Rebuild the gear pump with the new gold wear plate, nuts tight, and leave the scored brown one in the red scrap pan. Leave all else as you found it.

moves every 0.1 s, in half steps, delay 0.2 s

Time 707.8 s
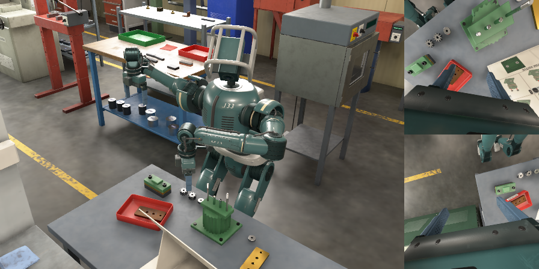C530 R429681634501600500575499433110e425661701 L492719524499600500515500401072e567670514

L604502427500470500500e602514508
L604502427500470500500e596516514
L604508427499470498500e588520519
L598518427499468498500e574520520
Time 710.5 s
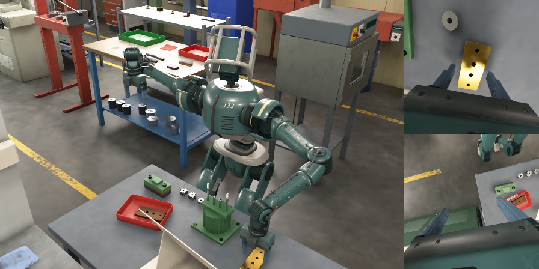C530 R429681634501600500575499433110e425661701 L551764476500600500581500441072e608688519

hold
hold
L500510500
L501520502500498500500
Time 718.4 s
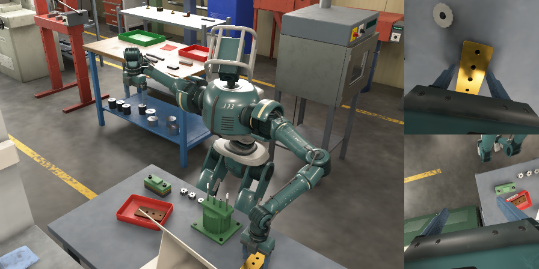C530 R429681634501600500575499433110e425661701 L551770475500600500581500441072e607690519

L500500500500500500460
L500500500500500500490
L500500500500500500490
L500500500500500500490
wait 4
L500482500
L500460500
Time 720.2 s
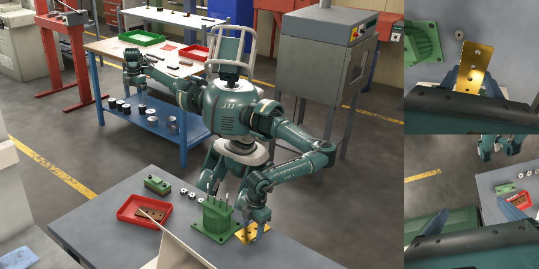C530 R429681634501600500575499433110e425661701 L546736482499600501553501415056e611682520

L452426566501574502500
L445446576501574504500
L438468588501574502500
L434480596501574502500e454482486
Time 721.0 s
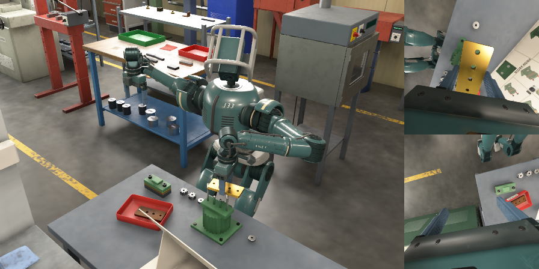C530 R429681634501600500575499433110e425661701 L523715514499600503451502413056e598674516

L487516518
L495520505500504500500
L500514500
L500506500
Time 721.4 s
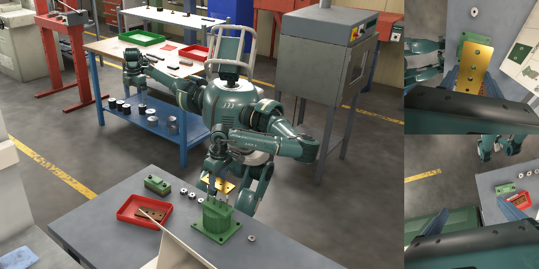C530 R429681634501600500575499433110e425661701 L518717522499600503435502424056e592673515

L500500500
hold
hold
L501504502
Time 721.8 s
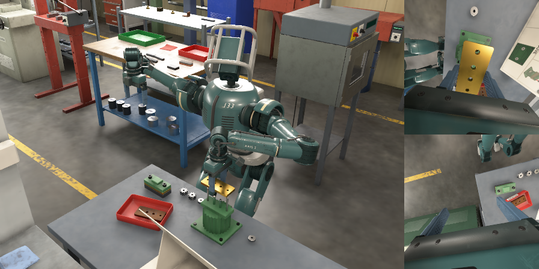C530 R429681634501600500575499433110e425661701 L518719521499600503435502424056e592674515

L501510502
L500512500
L500510500
hold
hold
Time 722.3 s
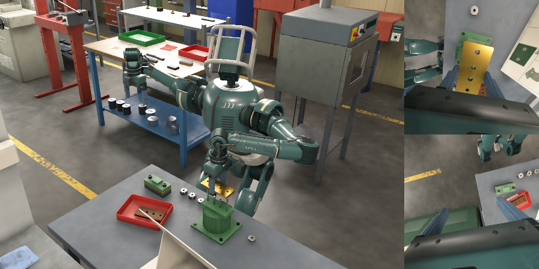C530 R429681634501600500575499433110e425661701 L518722522499600503435502424056e592675514

L500496500
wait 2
L501502498
L501510496
L501520496
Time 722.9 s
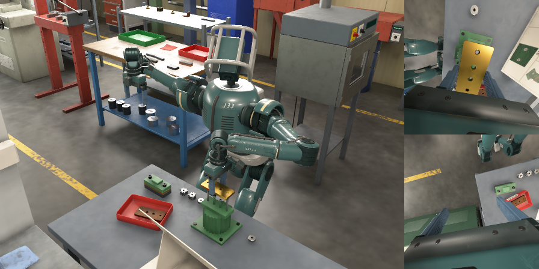C530 R429681634501600500575499433110e425661701 L518723522499600503435502424056e592676514

L501524496
L501518496
hold
hold
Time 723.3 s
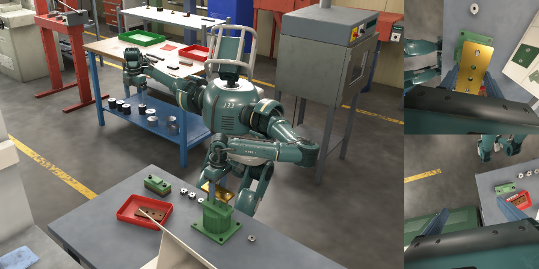C530 R429681634501600500575499433110e425661701 L518726522499600503435502424056e592677514

hold
L501506496
L499514498496500499500
L500522500494500500500e500500500
L500528500494500500500e502504499
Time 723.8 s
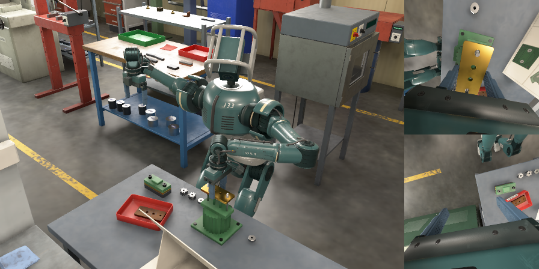C530 R429681634501600500575499433110e425661701 L518728522499600504435502424056e592678514

L500536500e498512499
L500542500e498514499
L500538500e502510499
L500524500
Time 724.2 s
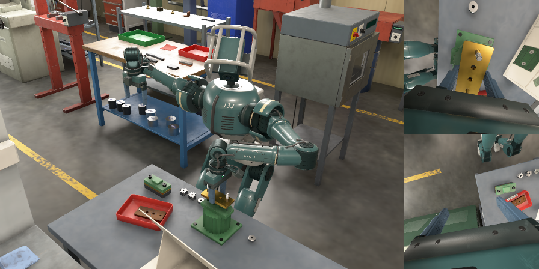C530 R429681634501600500575499433110e425661701 L518734522500600500435500424056e592680514

L500514500
L500512500
L500508500
hold
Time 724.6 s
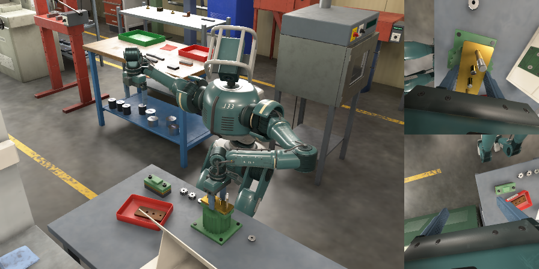C530 R429681634501600500575499433110e425661701 L518741522500600500435500424056e592682514

hold
L500502500500500500516
hold
hold
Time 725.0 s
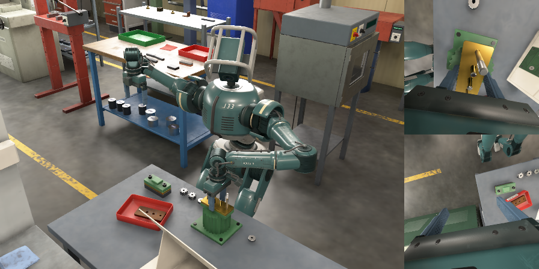C530 R429681634501600500575499433110e425661701 L518742522500600500435500424056e592682514

hold
L500490500
L500472500
L500444500
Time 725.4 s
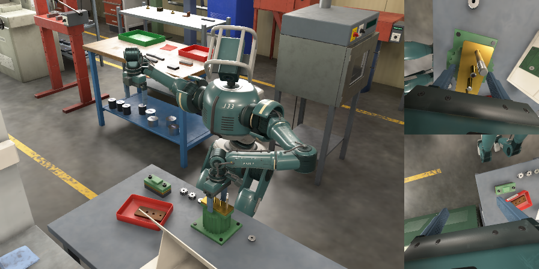C530 R429681634501600500575499433110e425661701 L518743522500600500435500424072e592682514

L500416500
L499406502
L498416507e492466502
L489444520500500500476e484470501
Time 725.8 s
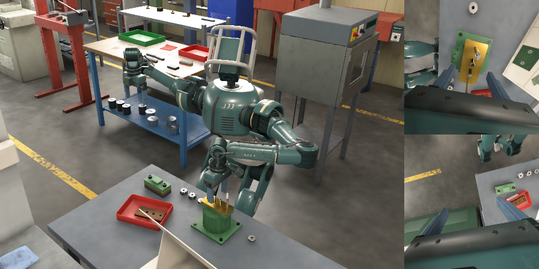C530 R429681634501600500575499433110e425661701 L518729522499600500435500424072e592679514

L477472542
L461494569499500498500
L450504593
L446522603e413486500
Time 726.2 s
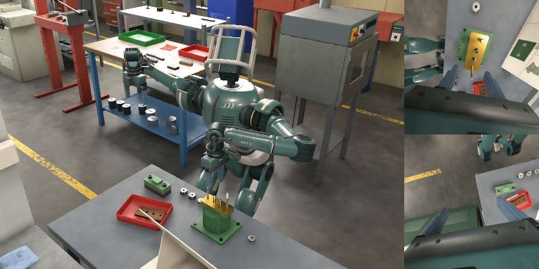C530 R429681634501600500575499433110e425661701 L514718528499600500435499424054e589673514

L447544598
L454568586
L461592574
L465604566
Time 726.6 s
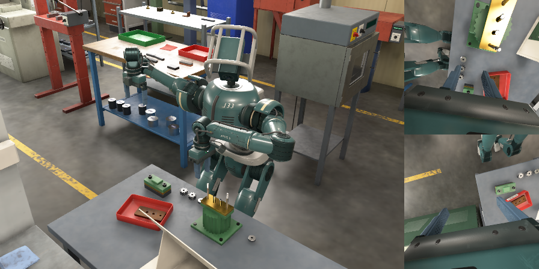C530 R429681634501600500575499433110e425661701 L502725549500600500435500424048e570671514

L466610562501500502500
L471604552e438550516
L481594535e456544513
L490574517
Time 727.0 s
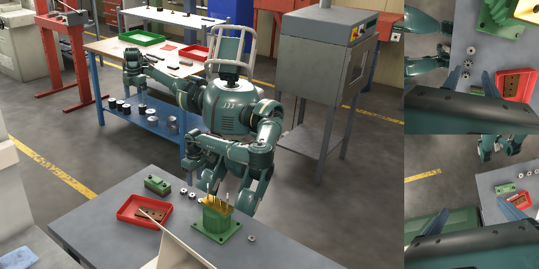C530 R429681634501600500575499433110e425661701 L494747563500600500435500424048e553680516

L497550505
L500528500
L499516498
L499508498
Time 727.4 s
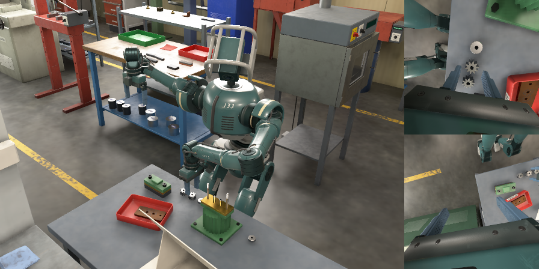C530 R429681634501600500575499433110e425661701 L493761567500600500435500424048e547688518

L500502500
hold
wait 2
L500514500
L501528502
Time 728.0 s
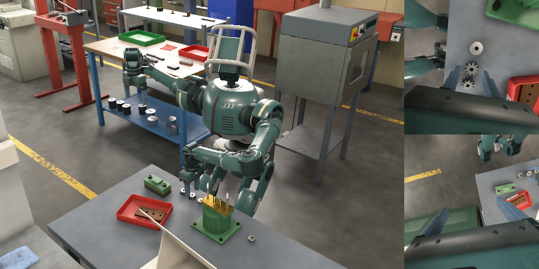C530 R429681634501600500575499433110e425661701 L493762566500600500435500424048e547690518

L501532502
L500528500
L500518500
hold
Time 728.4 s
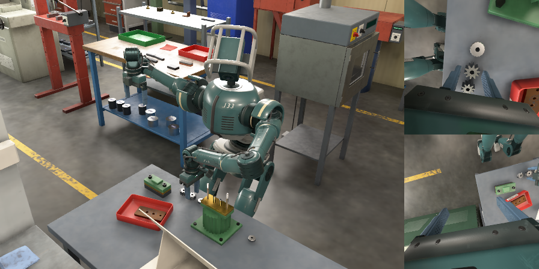C530 R429681634501600500575499433110e425661701 L493767567500600500435500424048e546692518

hold
L500500500500500500460
L500500500500500500460
L500500500500500500460
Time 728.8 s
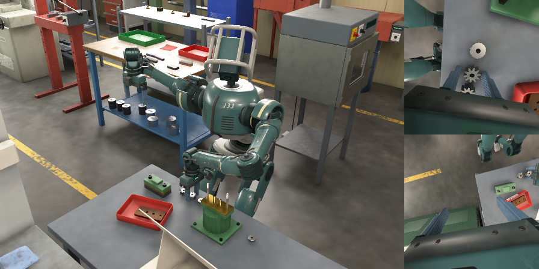C530 R429681634501600500575499433110e425661701 L493769567500600500435500424048e546694519

L500500500500500500463
hold
hold
hold
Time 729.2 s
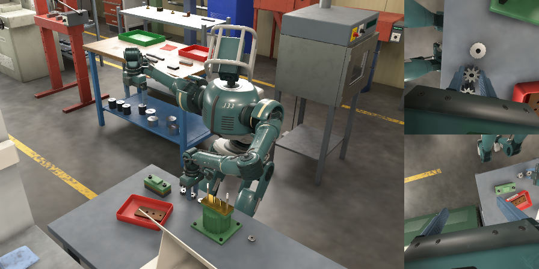C530 R429681634501600500575499433110e425661701 L493769567500600500435500424033e546694519

hold
L500480500
L500456500
L501424496
Re501500502 L506398490e516438491
L515386473500496500500
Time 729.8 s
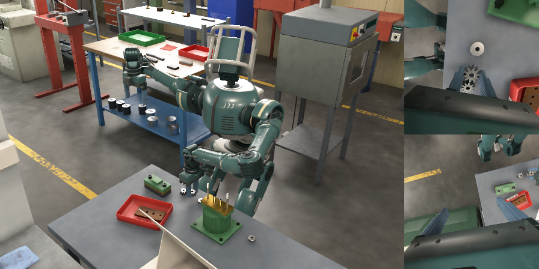C530 R429681634501600500575499433110e425661701 L493763567500600500435500424033e547691518

L523386456500492500500
L530390444499492498500
L534392436499492498500
L539402425500490500500
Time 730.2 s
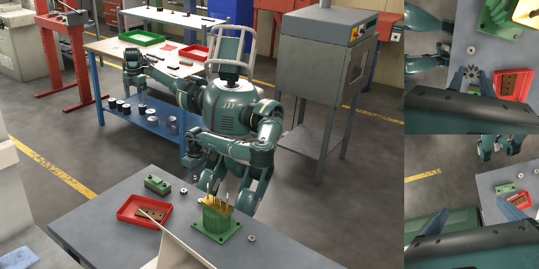C530 R429681634501600500575499433110e425661701 L496739560499600500438499422033e555678515

L544418415500490500500e586468496
L549444401501490498500
L550468397499490498500
L543494409500492500500
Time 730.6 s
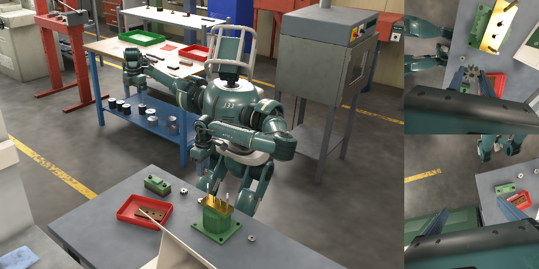C530 R429681634501600500575499433110e425661701 L505719543499600500443499418033e572670514

L532512429500494500500
L519538457
L509556481
L502552493
